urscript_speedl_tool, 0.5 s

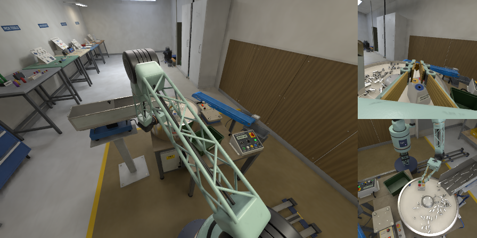R -43 616 911, 59 7 80, 81 0 -59, 15. Camera 769, 0 64 77, 100 0 0

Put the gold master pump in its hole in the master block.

speedl(in_tool([-0.088, -0.001, 0.006, 0.00, 0.00, 0.00]), a=5)
rq_move(238)
